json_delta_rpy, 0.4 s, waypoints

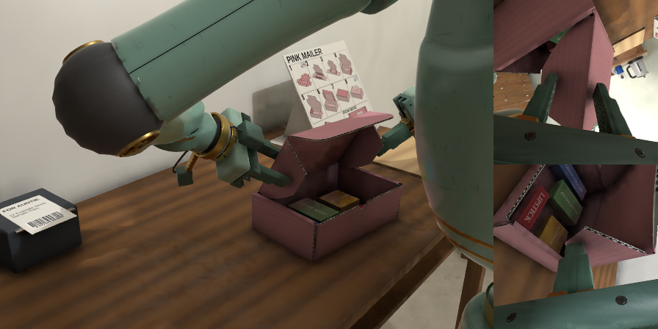R 357 -31 122, 20 81 -54, 24 50 83, 0. L 346 198 136, 5 -85 -53, 80 -28 53, 44. Base. Camera -317 619 463, 81 -44 -38, -48 -88 0

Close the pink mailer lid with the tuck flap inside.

{"right": {"position": {"x": -4.3, "y": -0.5, "z": -9.7}, "rotation": {"roll": -2.5, "pitch": 1.9, "yaw": 1.8}}, "left": {"position": {"x": -6.8, "y": -1.1, "z": -8.6}, "rotation": {"roll": 0.8, "pitch": -6.2, "yaw": 0.0}}}
